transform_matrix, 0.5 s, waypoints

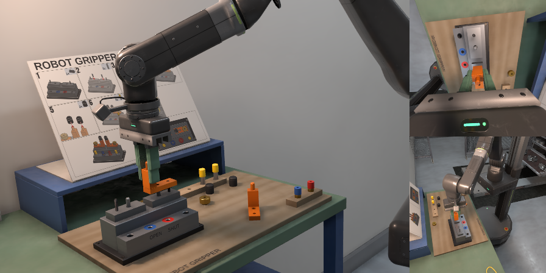R 591 297 1001, 0 0 -100, 97 -25 0, 23. Base. Camera -28 998 1308, 55 -80 -25, -83 -55 -6
matrix: 0.246 0.969 -0.004 0.591 0.969 -0.246 -0.001 0.297 -0.002 -0.003 -1.000 1.001; gripper: 0.023
base: 0.000 0.000 0.000

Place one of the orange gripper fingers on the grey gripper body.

matrix: 0.235 0.972 -0.001 0.592 0.972 -0.235 0.001 0.298 0.001 -0.001 -1.000 0.985; gripper: 0.000
